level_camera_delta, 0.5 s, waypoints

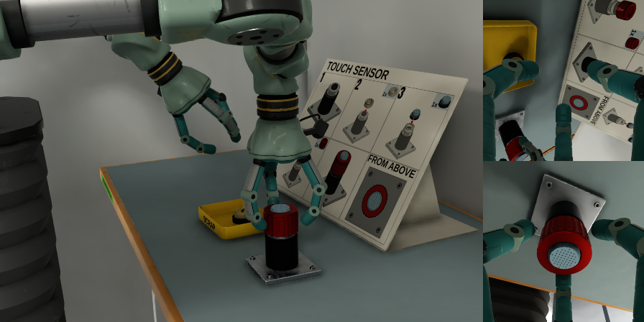R 45 321 871, 0 100 0, 19 0 -98, 62, tips 0 -39 146, 34 19 146, -34 20 146. L -42 250 1110, 59 79 18, 31 -43 85, 53, tips 0 35 147, 30 -18 147, -30 -17 147. Base. Camera 409, -1 26 97, 100 4 0

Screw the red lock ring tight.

R500500499500362500501t500500500i500500500m500500500 L500500500500500500499t500500500i499501500m500500500
